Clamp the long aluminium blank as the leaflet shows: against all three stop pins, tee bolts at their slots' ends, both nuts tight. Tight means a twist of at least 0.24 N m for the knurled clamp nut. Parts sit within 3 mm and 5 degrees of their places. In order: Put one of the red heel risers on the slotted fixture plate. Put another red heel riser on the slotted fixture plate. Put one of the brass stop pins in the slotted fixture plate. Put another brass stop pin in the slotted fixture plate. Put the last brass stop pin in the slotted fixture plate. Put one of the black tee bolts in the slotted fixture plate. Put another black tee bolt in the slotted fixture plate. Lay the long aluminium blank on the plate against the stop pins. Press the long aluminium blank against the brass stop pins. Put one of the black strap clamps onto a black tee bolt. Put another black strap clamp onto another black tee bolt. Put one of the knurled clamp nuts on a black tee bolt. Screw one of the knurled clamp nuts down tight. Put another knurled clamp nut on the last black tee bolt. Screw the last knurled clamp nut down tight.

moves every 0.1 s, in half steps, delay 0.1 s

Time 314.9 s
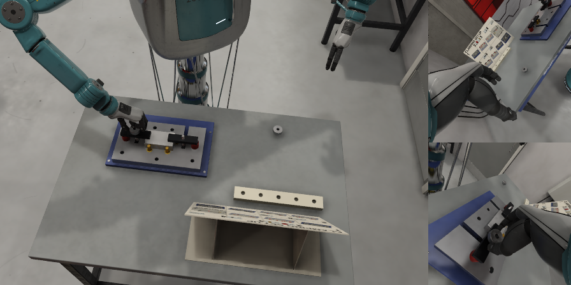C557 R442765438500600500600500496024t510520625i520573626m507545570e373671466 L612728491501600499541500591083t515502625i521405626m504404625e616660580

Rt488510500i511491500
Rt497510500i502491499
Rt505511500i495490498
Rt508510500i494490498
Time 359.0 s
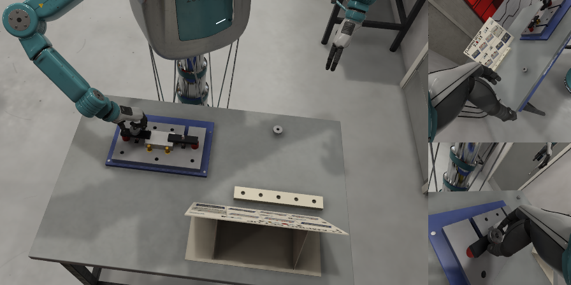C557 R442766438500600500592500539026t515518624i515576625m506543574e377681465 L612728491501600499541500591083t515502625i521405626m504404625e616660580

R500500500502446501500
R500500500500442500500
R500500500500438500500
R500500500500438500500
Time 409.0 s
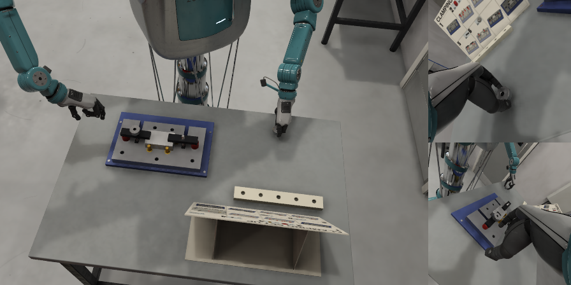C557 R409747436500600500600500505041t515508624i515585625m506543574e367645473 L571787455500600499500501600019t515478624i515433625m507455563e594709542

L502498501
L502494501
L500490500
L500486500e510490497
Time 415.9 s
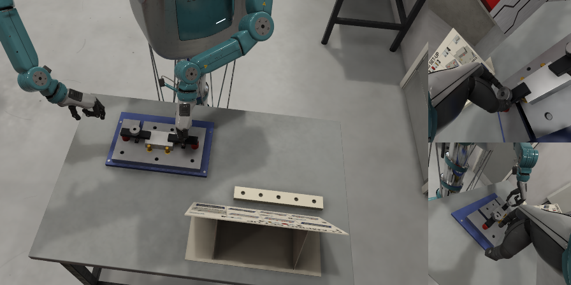C557 R409747436500600500600500505041t515508624i515585625m506543574e367645473 L484765432500600500500500600020t515479625i516434626m507455562e543705500

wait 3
Lt501491499i501509498
Lt500499500i500501500m500500502
Lt500505500i500495500
Lm500500503
Lt501503500i499497500
Lt502501500m500500502
Lm500500502
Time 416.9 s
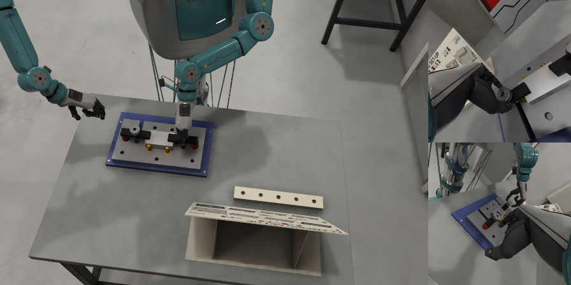C557 R409747436500600500600500505041t515508624i515585625m506543574e367645473 L484765432500600500500500600026t516483625i515429626m507455566e543705500

Lt502498500i500502500
Lt501494499i501506499
Lt500489499i501511499m500500501
Lt500488498i501512498
Lt497490499i501510498m500500501
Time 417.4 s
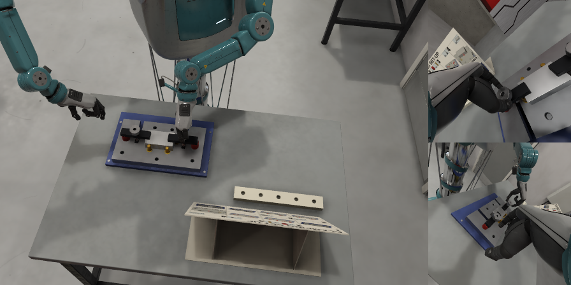C557 R409747436500600500600500505041t515508624i515585625m506543574e367645473 L483765432500600500500500600020t517479624i515433626m507455568e543705500

Lt496490499i502510498
Lt495490499i504510498m500500501
Lt494489498i506510497
L501500498t494487498i507511497
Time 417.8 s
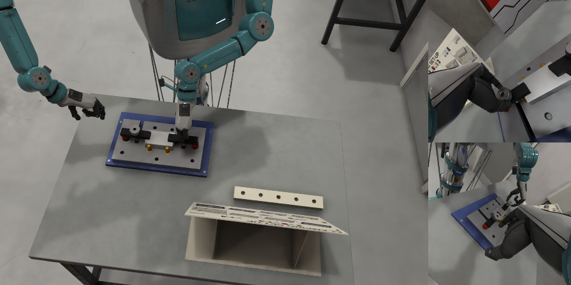C557 R409747436500600500600500505041t515508624i515585625m506543574e367645473 L483765432500600500500500600019t513479625i517434626m507456568e543705500

Lt494486498i505512497
Lt496485499i504512498
Lt497485499i502512498
Li500512497
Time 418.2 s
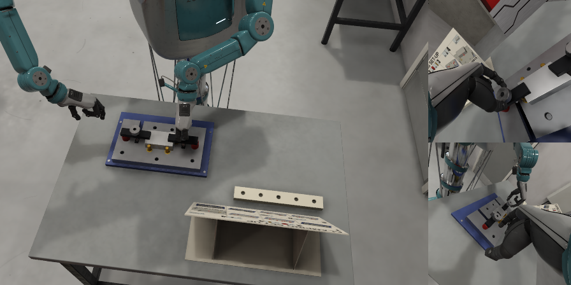C557 R409747436500600500600500505041t515508624i515585625m506543574e367645473 L483765432500600500500500600014t503475625i528438626m507456569e543705500

Lt496498500i504501500
Lt495502500i504497500
Lt497503500i502496500
Lt504506500i496493500
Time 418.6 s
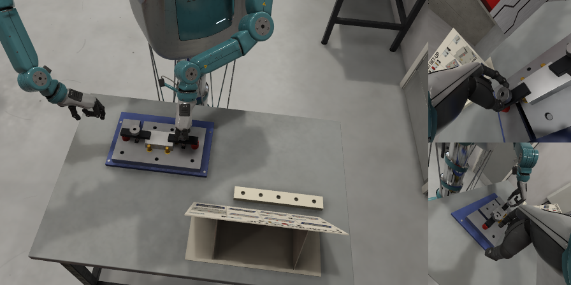C557 R409747436500600500600500505041t515508624i515585625m506543574e367645473 L484765432500600500500500600013t496475625i533438626m507456569e543705500

Lt513508500i488492500
Lt518507500i483493500
Lt515503500i486497500m500500501
Lt509497499i493503499
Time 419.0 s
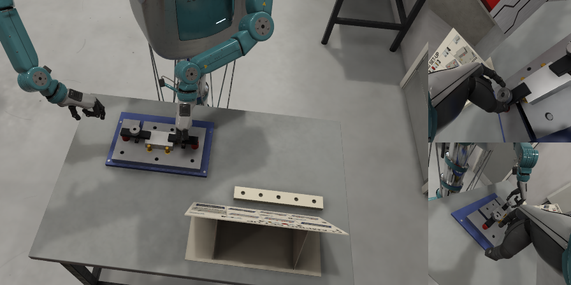C557 R409747436500600500600500505041t515508624i515585625m506543574e367645473 L484765432500600500500500600025t514483625i517429626m507456569e543705500

Lt504491499i499509499
Lt501488498i501512498
Lt498490498i502511498
Lt497490499
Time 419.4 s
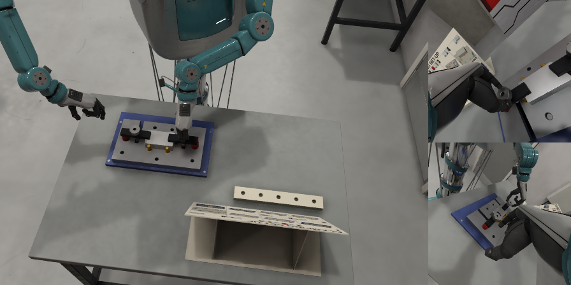C557 R409747436500600500600500505041t515508624i515585625m506543574e367645473 L484765432500600500500500600020t517479625i515433626m507456569e543705500

Lt496490499i504511498
Lt495489498i505511497
Lt494488498i506511497
Lt494487498i505512497
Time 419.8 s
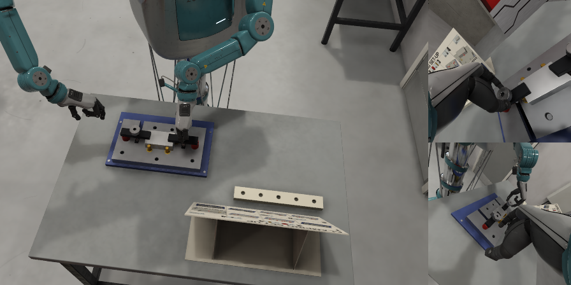C557 R409747436500600500600500505041t515508624i515585625m506543574e367645473 L484765432500600500500500600019t511479625i520434626m507456570e543705500

Lt495486499i504512498
Lt497485499i503513497
hold
Lt497497500i504502500
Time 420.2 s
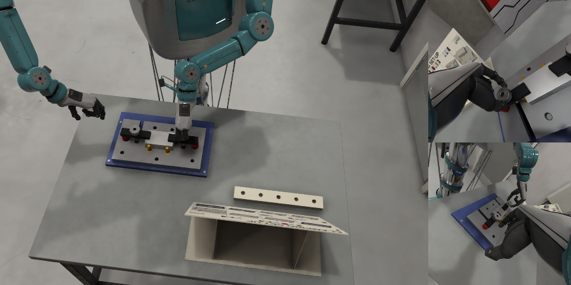C557 R409747436500600500600500505041t515508624i515585625m506543574e367645473 L483765432500600500500500600012t501474625i529439626m507455570e543705500

Lt496501500i504499500
Lt496502500i504497500
Lt501504500i499495500
Lt509507500i491492500
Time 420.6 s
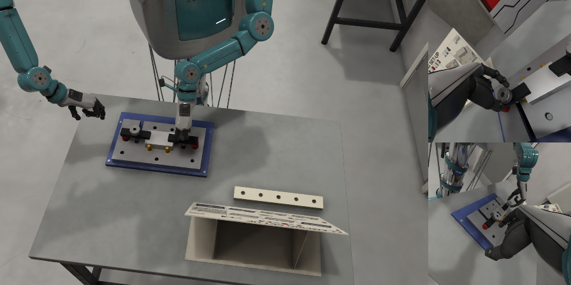C557 R409747436500600500600500505041t515508624i515585625m506543574e367645473 L484765432500600500500500600015t497476625i534437626m507455570e543705500

Lt516508500i484492500
Lt517506500i484495500
Lt511500500i490501500
Lt505493499i496507499
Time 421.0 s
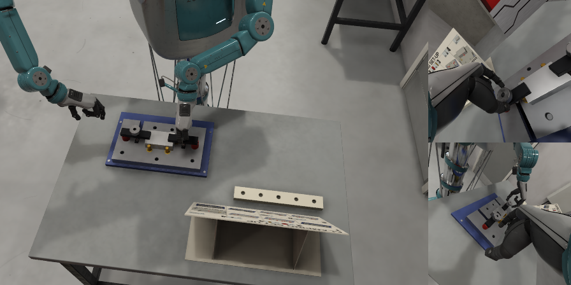C557 R409747436500600500600500505041t515508624i515585625m506543574e367645473 L484765432500600500500500600026t514483625i517429626m507455570e543705500

Lt501488498i500512498
Lt499489498i502511498
Lt498490498i502510498
Lt497490499i503510498
